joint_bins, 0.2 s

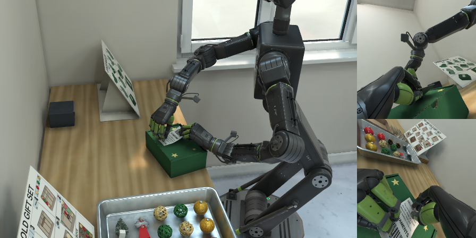R joints 71 -15 -88 64 56 -49 22, 444 278 898, 3 6 -100, 46 88 7, 6, tips 15 36 125, 21 57 125, 4 58 125, -13 58 122, -28 60 110. L joints -25 65 -32 118 72 51 -21, 371 250 907, 82 -38 -42, -47 -2 -88, 0, tips 16 -39 125, 23 -50 124, 5 -49 122, -10 -43 56, -22 -42 51. Torso joints 441. Base. Camera 188 1630 1791, 12 -85 -51, -99 -16 2

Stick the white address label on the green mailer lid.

126 127 127 126 127 130 127 16 128 128 128 128 128 128 128 128 128 128 128 128 128 128 128 128 128 128 128 128 128 128 1 128 128 128 128 128 128 128 128 128 128 128 128 128 128 128 128 128 128 128
